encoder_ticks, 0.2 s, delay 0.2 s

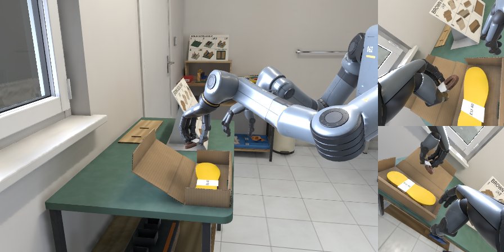R joints 10 29 -31 128 6 -91 43, 501 -145 146, -1 0 -100, 100 0 -1, 60, tips 16 8 124, 27 85 125, 6 85 125, -16 85 121. L joints 51 28 -51 91 41 -66 19, 643 -17 160, 5 6 -100, -76 65 0, 26, tips 17 -26 123, 25 -68 124, 6 -68 125, -14 -63 120. Torso joints 656. Base. Camera 546 909 489, 13 -95 -29, -99 -13 -1
2160,2377,1696,3504,2122,1014,2540,60,16,8,124,27,85,125,6,85,125,-16,85,121,2629,2365,1473,3080,2518,1299,2270,26,17,-26,123,25,-68,124,6,-68,125,-14,-63,120,656,0,0,2048

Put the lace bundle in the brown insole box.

2167,2376,1701,3514,2127,997,2539,60,16,8,123,27,85,125,6,85,125,-16,86,121,2634,2369,1478,3090,2523,1288,2272,11,18,-37,121,25,-61,123,6,-64,123,-14,-63,120,630,0,0,2048
